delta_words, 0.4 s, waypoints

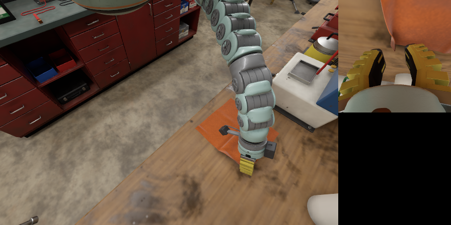R 261 478 103, 24 89 -39, 58 19 79, 32. Camera 522, 0 85 52, 100 0 0

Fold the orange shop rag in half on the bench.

R left 3 down 6 near 7 tipaway 5 cw 16 tipright 10 close 2
